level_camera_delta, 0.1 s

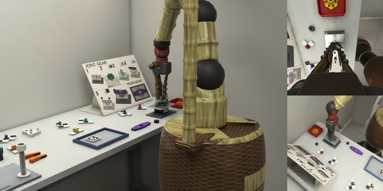R 89 497 1935, 0 100 0, 79 0 -62, 18. Camera 599, 0 25 97, 100 1 0

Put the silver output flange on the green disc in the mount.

R500503500500500500491
